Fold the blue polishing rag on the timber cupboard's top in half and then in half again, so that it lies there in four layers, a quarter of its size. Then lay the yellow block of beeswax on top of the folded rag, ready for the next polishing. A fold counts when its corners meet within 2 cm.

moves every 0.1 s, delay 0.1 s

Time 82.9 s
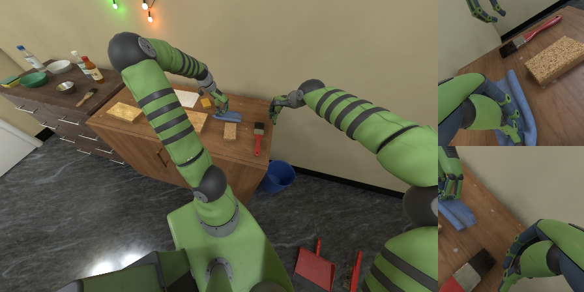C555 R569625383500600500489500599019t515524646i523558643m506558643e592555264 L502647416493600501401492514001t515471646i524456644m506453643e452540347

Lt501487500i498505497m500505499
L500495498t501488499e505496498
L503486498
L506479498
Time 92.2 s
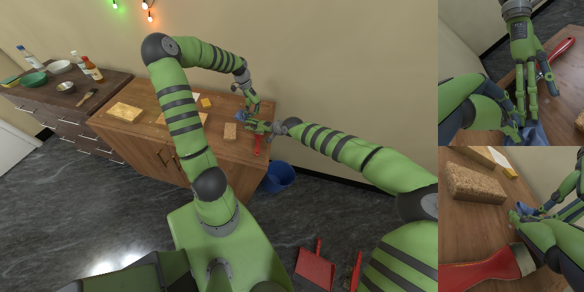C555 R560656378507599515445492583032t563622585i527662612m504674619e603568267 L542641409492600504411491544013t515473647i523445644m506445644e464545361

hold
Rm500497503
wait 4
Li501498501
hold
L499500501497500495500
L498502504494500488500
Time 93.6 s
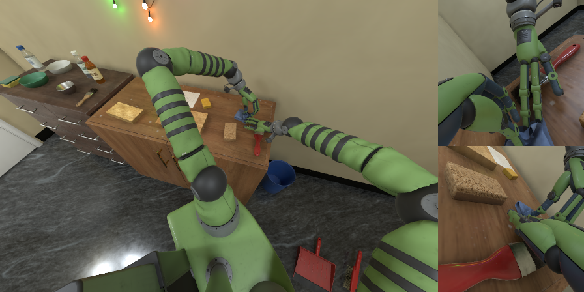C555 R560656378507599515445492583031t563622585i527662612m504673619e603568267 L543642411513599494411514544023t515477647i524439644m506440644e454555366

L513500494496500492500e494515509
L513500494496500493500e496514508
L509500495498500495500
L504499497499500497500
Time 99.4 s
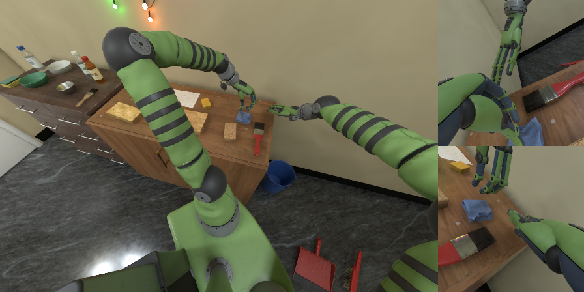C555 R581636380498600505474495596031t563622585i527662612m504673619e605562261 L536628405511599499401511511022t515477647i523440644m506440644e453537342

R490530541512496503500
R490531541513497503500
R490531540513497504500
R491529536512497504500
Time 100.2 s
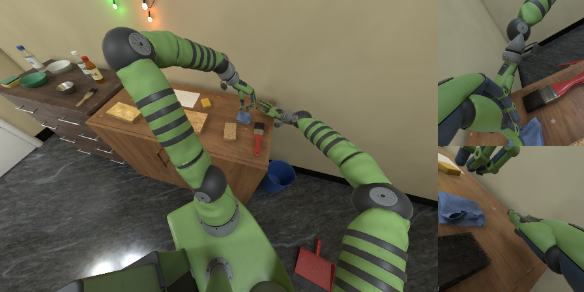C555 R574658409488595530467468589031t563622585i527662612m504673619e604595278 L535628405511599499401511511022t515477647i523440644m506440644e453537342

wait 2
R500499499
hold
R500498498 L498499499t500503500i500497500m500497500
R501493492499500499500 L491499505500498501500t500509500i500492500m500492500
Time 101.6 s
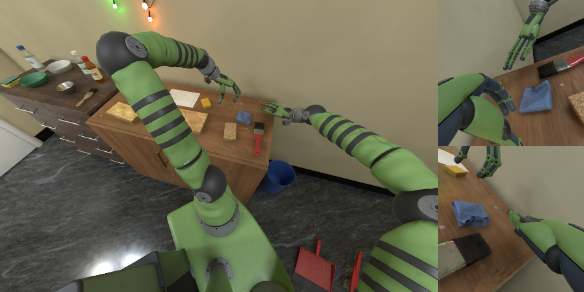C555 R579644390495598516470483594031t563622585i527662612m504673619e607572266 L511629422508600500401508487071t515502645i523417644m506417644e449539341

R508475467491502497500 L451502534500486503500e494509508
R505482476493501498500 L451507533501487502500e489514511
R503488485 L455512531501488502500
R501495493498500500500 L464514524501491502500
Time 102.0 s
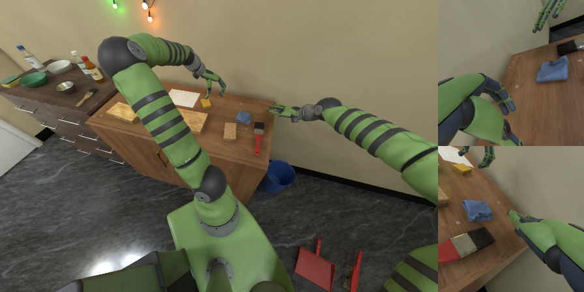C555 R582635378499600506471494596031t563622585i527662612m504673619e607561259 L492630435504600500405504470071t515502645i523417644m506417644e446542344

L476513516500494502500
L487507508500497501500
hold
L499499499501499500500
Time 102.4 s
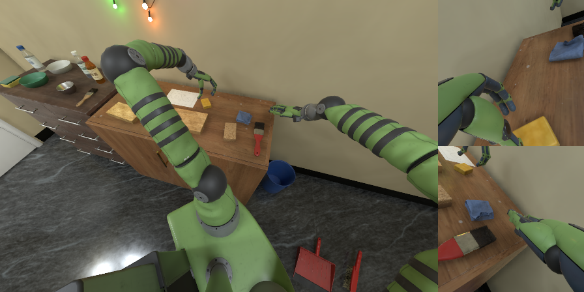C555 R583634376499600504472496596031t563622585i527662612m504673619e608560258 L482635443503600500408503461071t515502645i523417644m506417644e443547348

hold
hold
L501505492500502500500
L501511486500504500500
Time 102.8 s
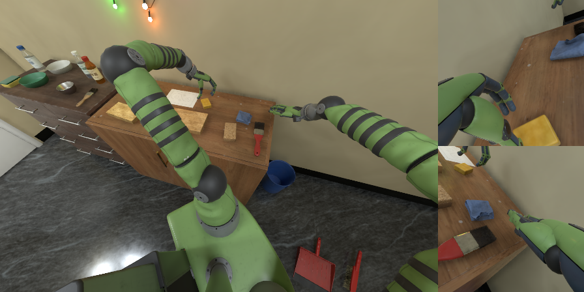C555 R583634376499600504471496596031t563622585i527662612m504673619e608560258 L482635443503600501408503461071t515502645i523417644m506417644e443547348

L501515486
L501516491500502500500
L501516495
L500515497
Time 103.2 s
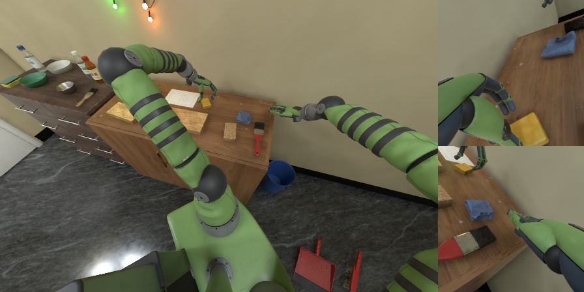C555 R583634376499600504471496596031t563622585i527662612m504673619e607560258 L482641439502600501407503464071t515502645i523417644m506417644e441548347

L500509498
hold
hold
Lt500498500i500503500m500503500
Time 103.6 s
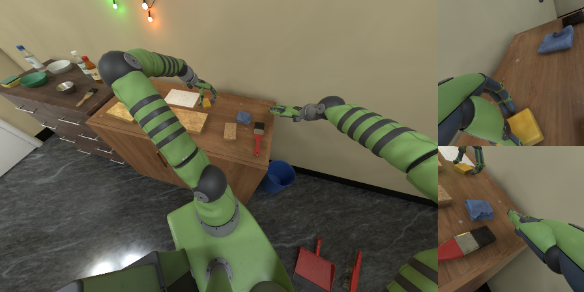C555 R583634376499600504471496596031t563622585i527662612m504673619e608560258 L482645439502600501407503464071t515502645i523417644m506417644e439550348

Lt500495501i500505500m500505500
Li500505500m500505500
Lt500495501i500506500m500505500
Lt500496501i500506500m500505500
Lt500496501i500506500m500505500
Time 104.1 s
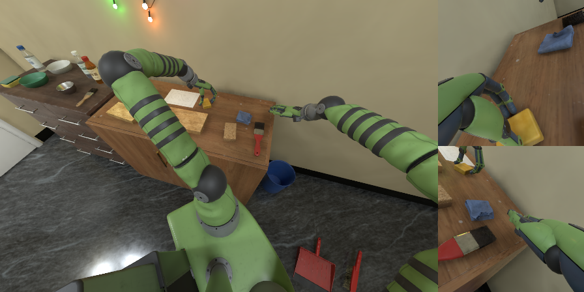C555 R583634376499600504471496596031t563622585i527662612m504673619e608560258 L482645439502600501407503464061t515498646i523422644m506422644e439550348

Lt500496500i500506500m500505500
Lt500502499i500501499m500505500
Lt500498500i500503499m500501499
Lt500490502i500507498m500502499
Lt500483503i499511498m500504499
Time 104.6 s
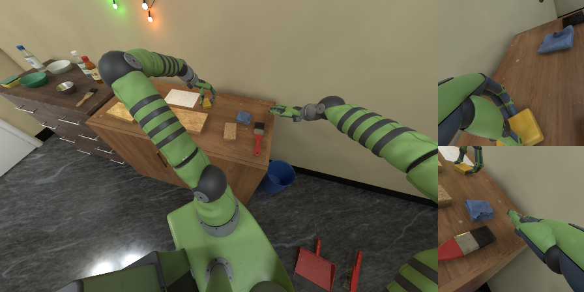C555 R583634376499600504471496596031t563622585i527662612m504673619e608560258 L482645439502600501407503464054t515496645i523428644m506427644e439550348

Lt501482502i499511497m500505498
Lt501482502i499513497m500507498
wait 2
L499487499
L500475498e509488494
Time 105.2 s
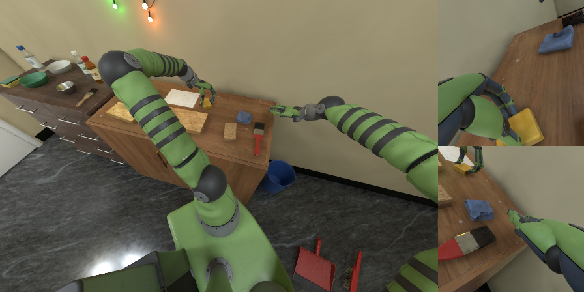C555 R583634376499600504471496596031t563622585i527662612m504673619e608560258 L482645439502600501407502464050t515493646i524429644m507428644e439550348

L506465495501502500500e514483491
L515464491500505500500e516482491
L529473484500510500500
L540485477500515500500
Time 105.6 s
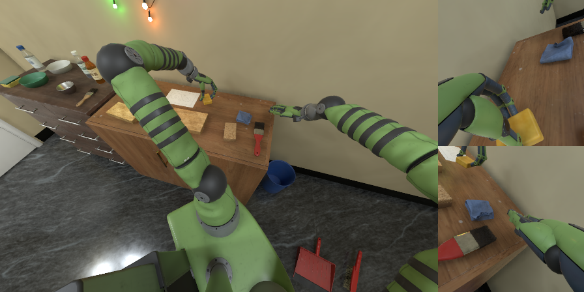C555 R583634376499600504471496596031t563622585i527662612m504673619e608560258 L485634438502600501406503467050t515493646i524429644m507428644e444544345

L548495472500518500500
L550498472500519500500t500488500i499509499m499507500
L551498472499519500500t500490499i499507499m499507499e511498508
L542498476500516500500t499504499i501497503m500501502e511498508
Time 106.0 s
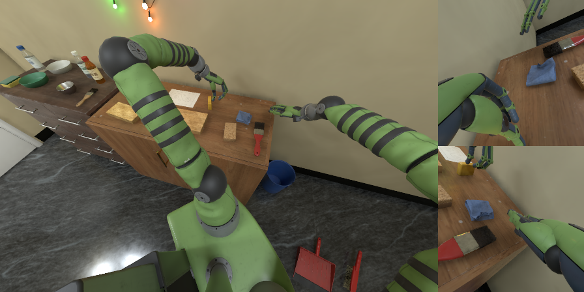C555 R583634376499600504471496596031t563622585i527662612m504673619e607560258 L501631429502600501401502487022t516475648i522443641m506435642e448541345

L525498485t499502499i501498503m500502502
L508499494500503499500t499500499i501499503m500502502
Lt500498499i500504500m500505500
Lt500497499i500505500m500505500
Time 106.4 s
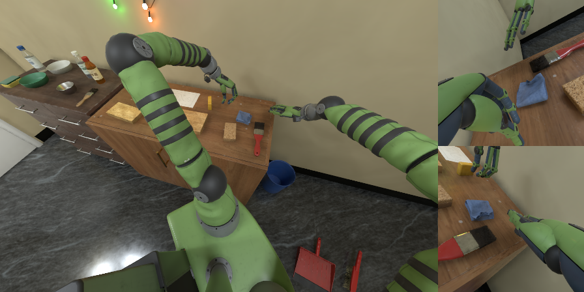C555 R582634376499600504471496596031t563622585i527662612m504673619e607560258 L512631423502600501400502501018t515474647i523443644m506440644e451541346

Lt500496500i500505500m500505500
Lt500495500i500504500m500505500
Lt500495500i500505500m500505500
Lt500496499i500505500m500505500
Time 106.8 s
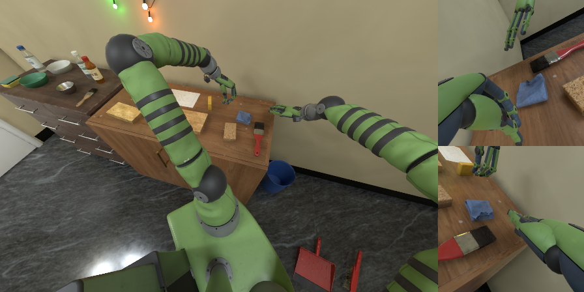C555 R583634376499600504471496596031t563622585i527662612m504673619e607560258 L512631423503600500400503501007t515469646i523449644m506446644e450541346

Lt500497499i500505500m500505500
L500499499501499501500t500508500i500492500m500494500
L499499499501497501500t500514501i500485500m500487500
L499499499503494503500t500519501i500481500m500483500
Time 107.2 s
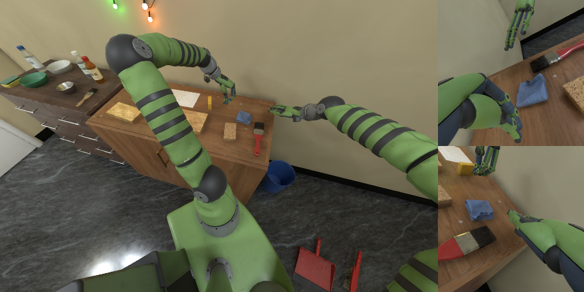C555 R583634376499600504471496596031t563622585i527662612m504673619e607560258 L512631423502600500400502501001t515467646i523452644m506450644e450541346

L498499500505490505500t500519500i500482500m500483500
L498499501507486507500t500518499i500482500m500483500
L497499502508484508500t500518498i500482500m500482500
L497500503508483508500t500518497i500483500m500483500
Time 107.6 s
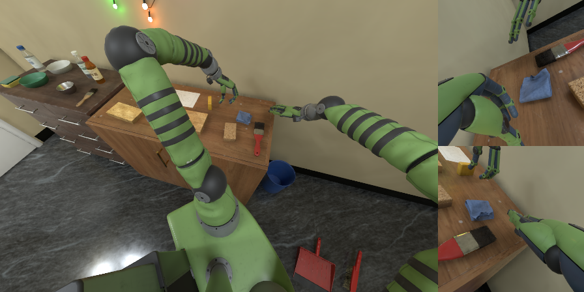C555 R583634376499600504471496596031t563622585i527662612m504673619e607560258 L511631424496600506401497489048t515490646i523428644m506428644e456535342

L497501503508483508500t500517498i500483500m500483500
L497502502508482509500t500513500i500488500m500487500e524485485
L497501502508482509500t501504501
L497501503509482509500t500505499
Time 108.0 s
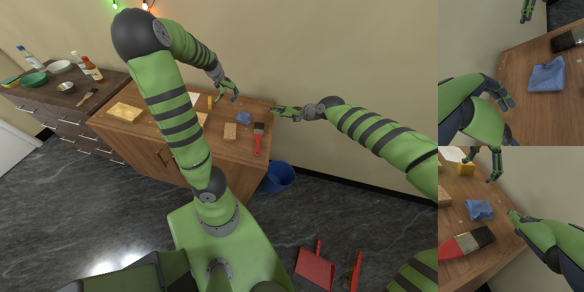C555 R582634376499600504471496596031t563622585i527662612m504673619e607561258 L509632426483598513407488466090t515511645i523406644m506406644e467528335

L498500503509483508500t500504498
L499501503508484508500
L499500503507485507500
L499501502507486507500
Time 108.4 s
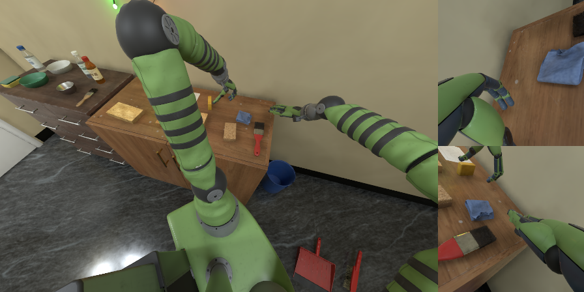C555 R582634376499600504471496596031t563622585i527662612m504673619e607560258 L508632428469593518418483445098t515516643i523404644m506403644e472525332

L498500502507486507500
L498501502507486507500
L498501504507485507500t500500498
L498501505508484508500
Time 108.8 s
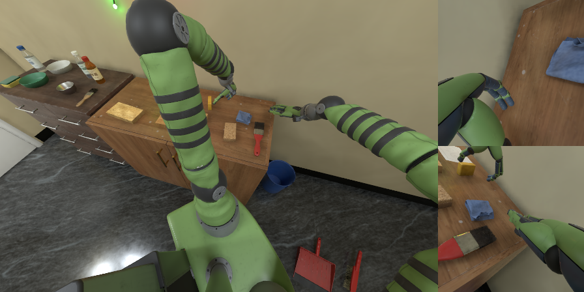C555 R582634376499600504471496596031t563622585i527662612m504673619e607560258 L506633429457589518431481430097t515516644i523404644m506403644e477524332

L498501505509483509500
L498501505509482509500
L497501505509482508500
L498500506509482508500
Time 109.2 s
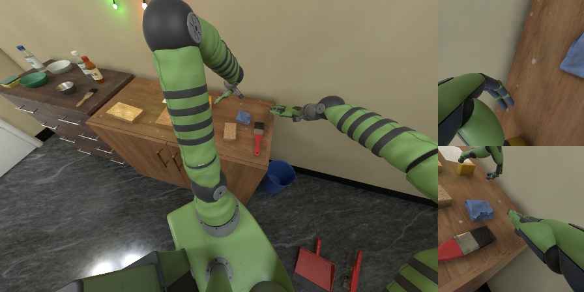C555 R582634376499600504471496596031t563622585i527662612m504673619e607560258 L505634431444581516450483415096t515515643i523404644m506403644e483524337

L497501506509482509500
L497501505509483509500
L497501505509483509500
L497501505508483509500
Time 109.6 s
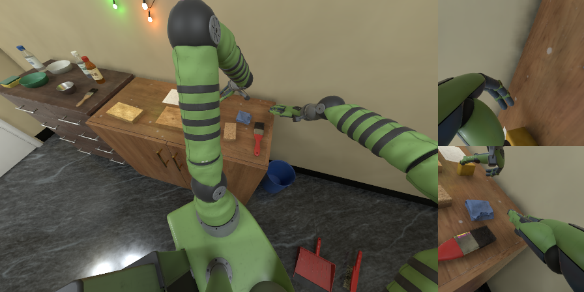C555 R582634376499600504471496596031t563622585i527662612m504673619e607560258 L503634434433573510473488404097t515515643i523404644m506403644e492526343

L497501506508483509500
L497502505507485508500
L498501503506488506500
L498500501504492504500
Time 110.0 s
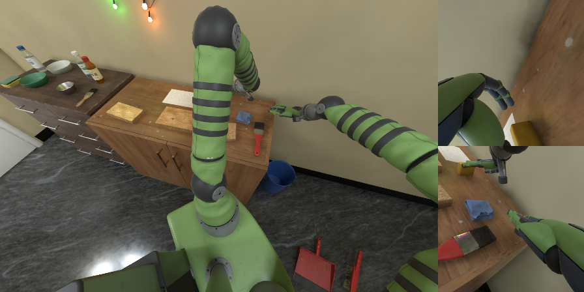C555 R582634376499600504471496596031t563622585i527662612m504673619e607560258 L501635435424565501495496400096t515515643i523404644m506403644e503531350

L498499500
L499499500501498501500
hold
L499499499500499501500
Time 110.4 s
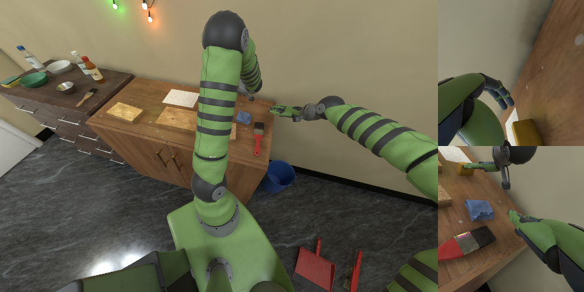C555 R582634376499600504471496596031t563622585i527662612m504673619e607560258 L501635436422562498503500400096t515515643i523404644m506403644e507532352

L499499499
hold
hold
L490505498
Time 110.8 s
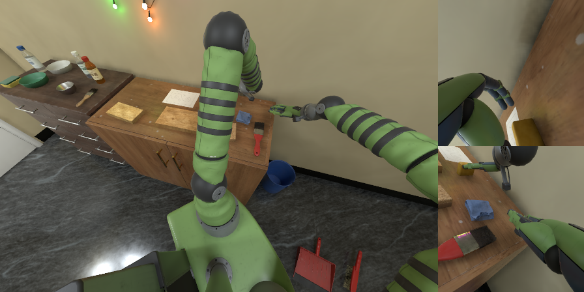C555 R582634376499600504471496596031t563622585i527662612m504673619e607560258 L501635436421561497504500400096t515515643i523404644m506403644e507533352

L480511498
L475515498
L477514499
L480512499
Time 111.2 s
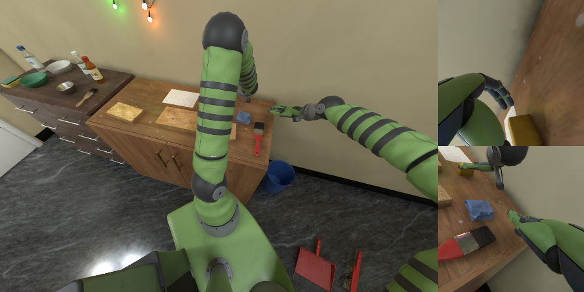C555 R582634376499600504471496596031t563622585i527662612m504673619e607560258 L495638436421561497504500400096t515515643i523404644m506403644e506533353

L483510499
L490506498
hold
hold
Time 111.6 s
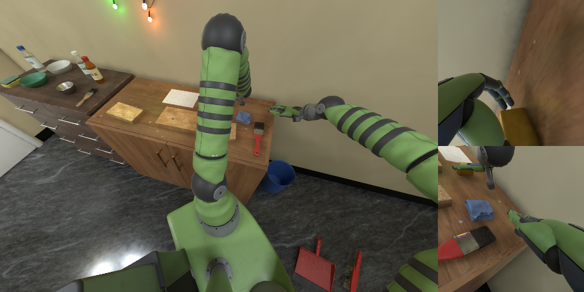C555 R582634376499600504471496596031t563622585i527662612m504673619e607560258 L489643436421561497504500400096t515515643i523404644m506403644e506534355

Lt500500503i500502500m500503500
Lt500496502i500504500m500505500
Lt500494500
Lt500494498i500504500m500505500
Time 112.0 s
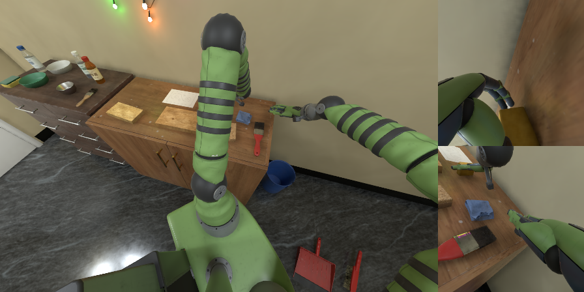C555 R582634376499600504471496596031t563622585i527662612m504673619e607560258 L489643436421561497503500400094t515515645i523406644m506406644e506534355

Lt500498498i500504500m500505500
Li500504500m500505500
Lt500501500i500504500m500505500
Li500505500m500500499
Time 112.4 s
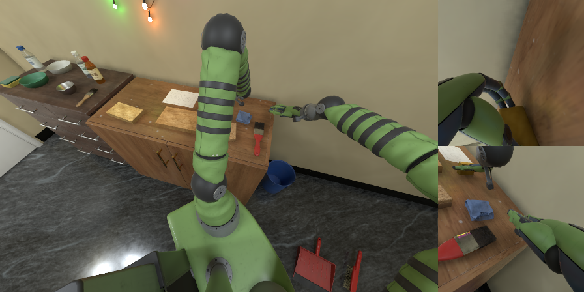C555 R582634376499600504471496596031t563622585i527662612m504673619e607560258 L489643436421561497503500400085t515511643i523411644m506411644e506534355

Li500505500m500499500
Li500505500
Li500505500
Lt500496501i500502500m500502500
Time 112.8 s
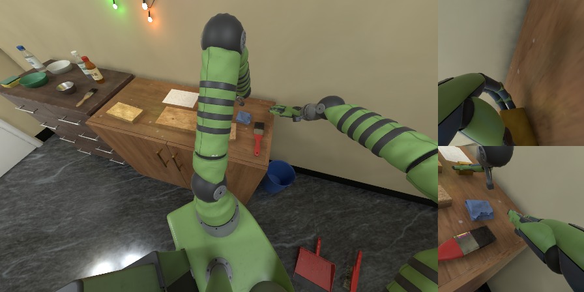C555 R582634376499600504471496596031t563622585i527662612m504673619e607560258 L489643436421561497503500400085t515513644i523416644m506411644e506534355

Lt500489503i500505499m500504499
Lt501482504i499509498m500506499
Lt500484503i499510498m500505499
Lt500487501i499508499m500505499
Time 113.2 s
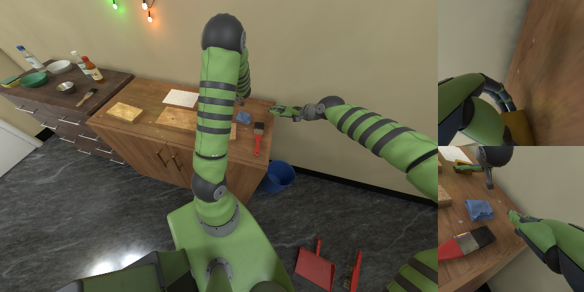C555 R582634376499600504471496596031t563622585i527662612m504673619e607560258 L489643436421561497503500400071t515504647i523422643m506415643e506534355

Lt500492500i500505500m500505500
Lt500494500m500504500
Lt500492500i500507499m500507500
Lt500490500i500510498m500509499
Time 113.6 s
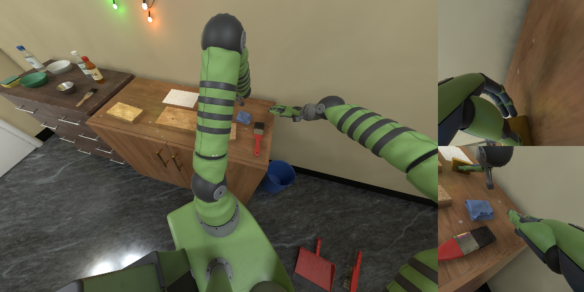C555 R582634376499600504471496596031t563622585i527662612m504673619e607560258 L489643436421561497503500400050t515491648i522430643m506422643e506534355

hold
Lt500501500i500499501m500501500
Lt500514498i501485503m500491502
Lt500521497i501477503m500485502
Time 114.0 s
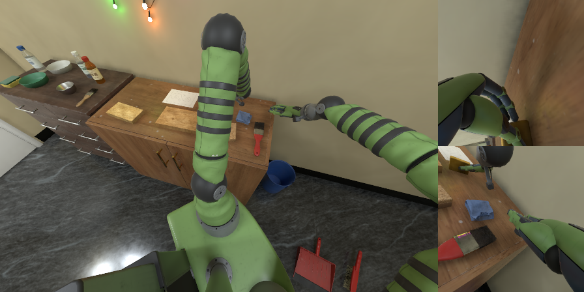C555 R582634376499600504471496596031t563622585i527662612m504673619e607560258 L489643436421561497503500400034t515482648i522438641m506430642e506534355

Lt500517496i501482501
hold
Lt500503499
hold
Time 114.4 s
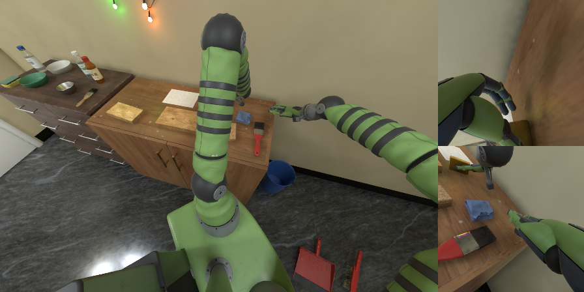C555 R582634376499600504471496596031t563622585i527662612m504673619e607560258 L489643436421561497503500400072t515502644i524416644m506415644e506534355

L501498499
L508493499
L516488498
L519484497499503499500
L516482496498506498500
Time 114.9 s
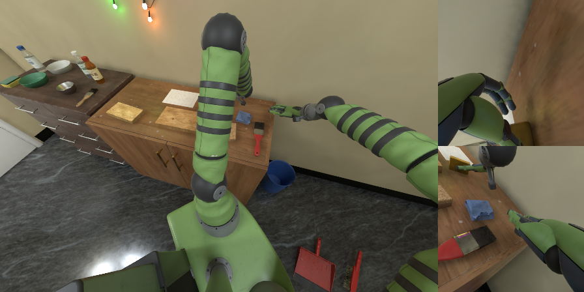C555 R582634376499600504471496596031t563622585i527662612m504673619e607560258 L492641436421562497503500400074t515504644i524415644m506415644e506534354

L510481496495511496500
L505480495493515495500
L501481495492518494500
L499482495491518494500
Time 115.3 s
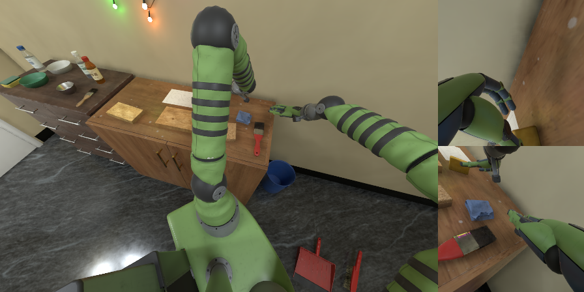C555 R582634376499600504471496596031t563622585i527662612m504673619e607560258 L496635435424565503491494401074t515504644i524415644m506415644e499529348

L497486496491518494500
L496491496491519493500
L495494496491519493500
L494495496492518493500
